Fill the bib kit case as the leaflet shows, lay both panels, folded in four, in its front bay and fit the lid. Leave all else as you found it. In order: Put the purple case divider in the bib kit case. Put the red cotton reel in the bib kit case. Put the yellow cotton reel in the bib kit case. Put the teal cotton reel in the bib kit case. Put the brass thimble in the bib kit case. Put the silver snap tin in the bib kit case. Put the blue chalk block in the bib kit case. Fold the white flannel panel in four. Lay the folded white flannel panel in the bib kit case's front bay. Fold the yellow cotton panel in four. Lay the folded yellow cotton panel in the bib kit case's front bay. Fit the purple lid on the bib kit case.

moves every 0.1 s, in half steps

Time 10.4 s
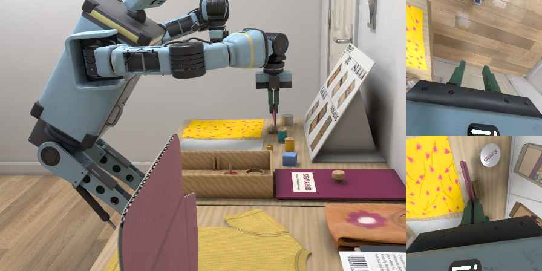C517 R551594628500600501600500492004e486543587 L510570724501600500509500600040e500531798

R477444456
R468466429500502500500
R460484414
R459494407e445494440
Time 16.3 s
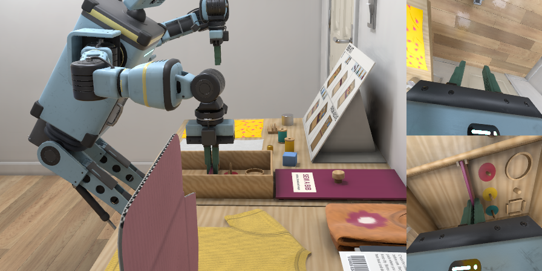C517 R499606524501600501599500486004e426549550 L510570724501600500509500600040e500531798

R500504500500500500510
hold
hold
R500494500
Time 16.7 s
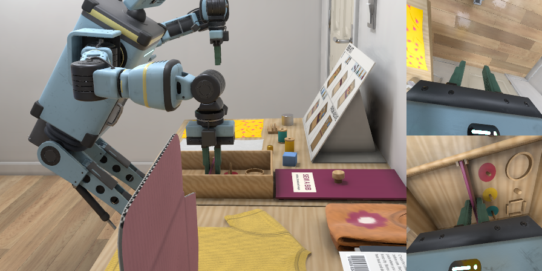C517 R500606525501600501599500486014e426549550 L510570724501600500509500600040e500531798

R501478498
R501456498
R499434502
R505426510500500500536
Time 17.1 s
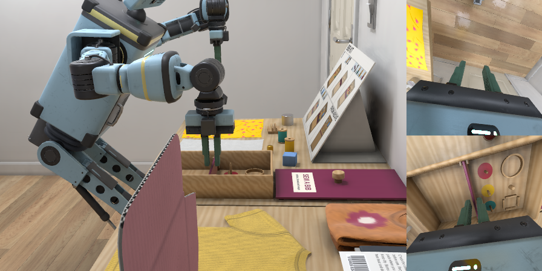C517 R499595525501600501599499486015e427547550 L510570724501600500509500600040e500531798

R525446538
R548472568
R559488580
R558496582
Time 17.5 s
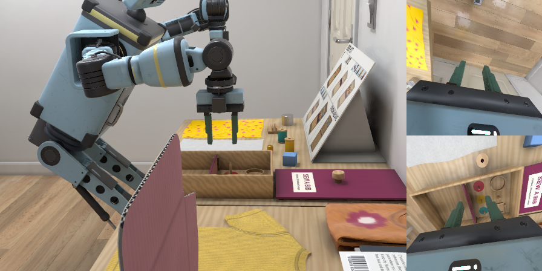C517 R508589537501600501599499486050e433546551 L510570724501600500509500600040e500531798

R553504578
R544510568
R527516544e523500506
R512520519e508500503
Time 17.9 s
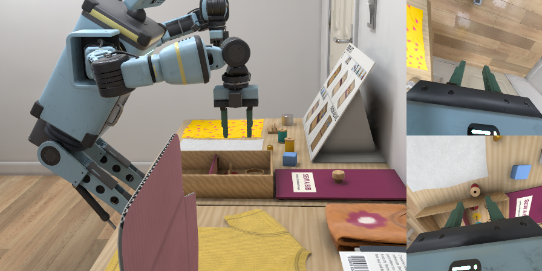C517 R517591551500600501599500486050e441547553 L510570724501600500509500600040e500531798

R504516506e502502501
R501510503e500502500
Re500500500
R500500500
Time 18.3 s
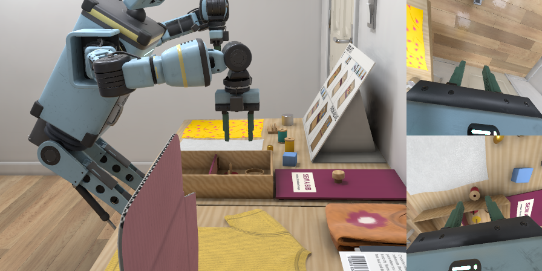C517 R518593552501600501599500486050e441547553 L510570724501600500509500600040e500531798

hold
hold
R500502500
R499520497500498500500
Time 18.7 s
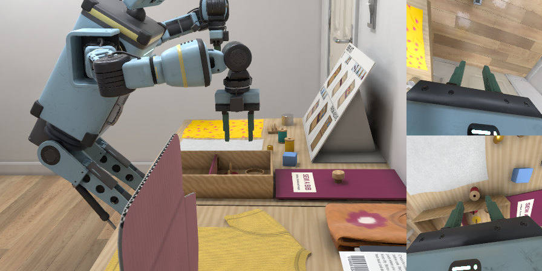C517 R518594552501600501599499486050e441547553 L510570724501600500509500600040e500530799

R498538495
R499546496
R501542498
R498538499
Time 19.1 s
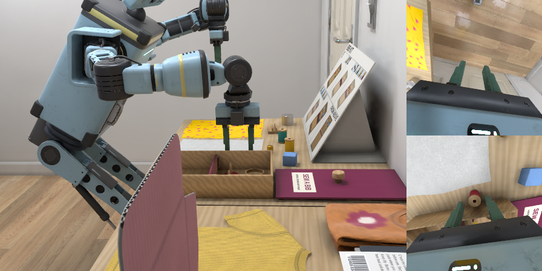C517 R518603551500600501599500487050e440550553 L510570724501600500509500600040e500530799

R498532499
R499520497
hold
R500500500
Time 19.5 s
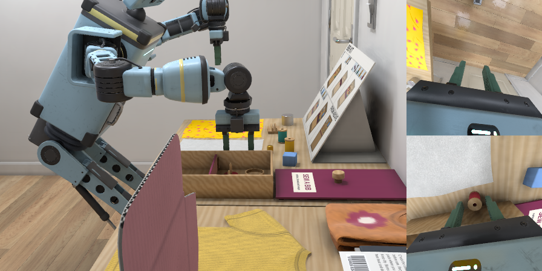C517 R517607551500600501599500487050e440551553 L510570724501600500509500600040e500530799

R499500502500500500460
R500500500500500500460
R500500500500500500460
R500500500500500500470
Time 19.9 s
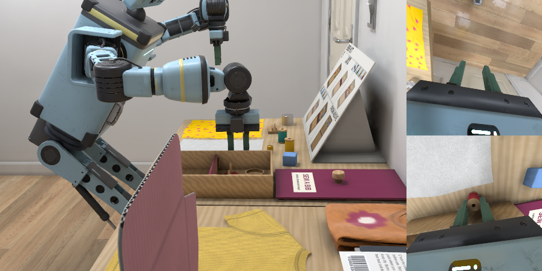C517 R517607551501600501599500487025e440551553 L510570724501600500509500600040e500530799

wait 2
R500496500
R500482500
R500462500
R500440500
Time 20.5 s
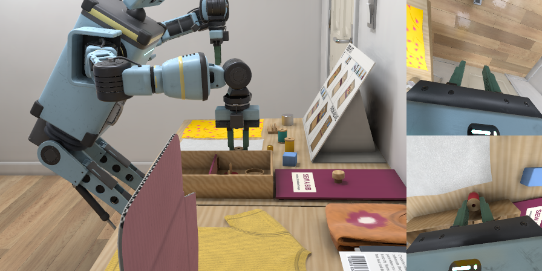C517 R517603551501600501599500487025e440550553 L510570724501600500509500600040e500530799

R499426497
R489432477
R476450453
R468474436
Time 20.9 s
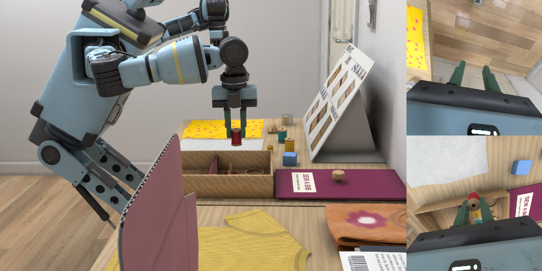C517 R515589546501600501599500487025e439547552 L510570724501600500509500600040e500530799

R468494434
R478518454
R492536476
R500540489
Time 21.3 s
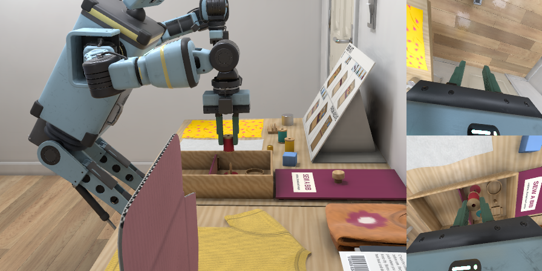C517 R510592536500600501599500487025e435547551 L510570724501600500509500600040e500530799

R499534496
R501520498500502500500
hold
hold
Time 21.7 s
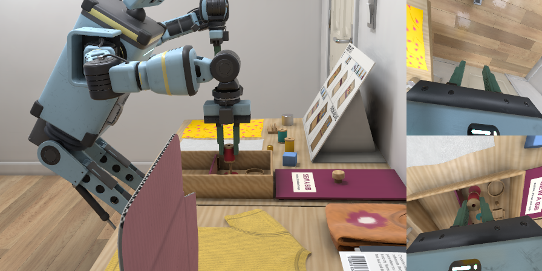C517 R510596535500600501599500486025e435548551 L510570724501600500509500600040e500530799

hold
R500500500
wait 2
R500504500
R500508500
R503512499
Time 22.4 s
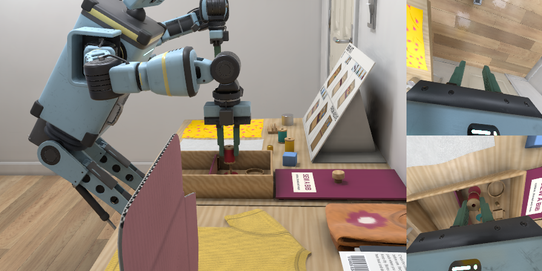C517 R510598535500600501599500486025e435549551 L510570724501600500509500600040e500530799

R503512499
R503512499
R500512500
R500512500
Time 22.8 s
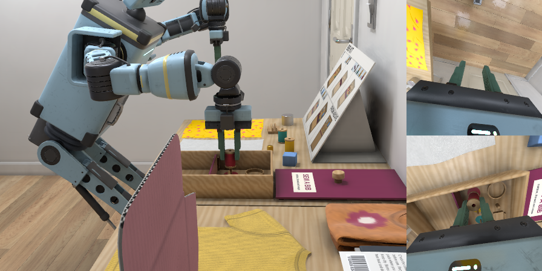C517 R511600535500600501599500486025e436549551 L510570724501600500509500600040e500530799

R498510499
R498510499
R499512502
R500512500
